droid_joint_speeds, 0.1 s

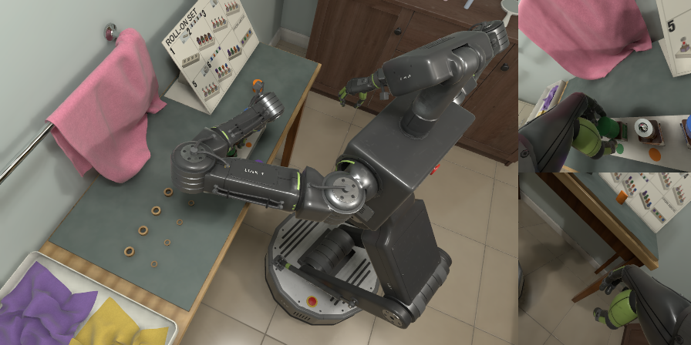R joints 31 92 -80 113 -119 9 -172, 317 -382 716, 0 0 -100, 87 49 0, 33, tips 15 23 124, 23 71 125, 6 71 125, -10 41 66, -21 39 60. L joints 97 38 -106 126 62 -104 135, 416 186 893, -1 1 -100, -65 -76 0, 29, tips 15 -16 124, 15 -76 125, 6 -44 74, -10 -40 66, -21 -39 60. Torso joints 372. Base. Camera -45 611 1836, 31 -39 -87, -71 -70 6

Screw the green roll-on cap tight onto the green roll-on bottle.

[0.00, 0.00, 0.00, 0.00, 0.00, 0.00, 0.00, 0.66, 0.000, 0.000, 0.000, 0.000, 0.000, 0.000, 0.000, 0.000, 0.000, 0.000, 0.000, 0.000, 0.000, 0.000, 0.000, 0.00, 0.00, 0.00, 0.00, 0.00, 0.00, 0.00, 0.75, 0.000, -0.012, 0.000, 0.000, 0.011, 0.000, 0.000, 0.000, 0.000, 0.000, 0.000, 0.000, 0.000, 0.000, 0.000, 0.000, 0.000, 0.000, 0.00]
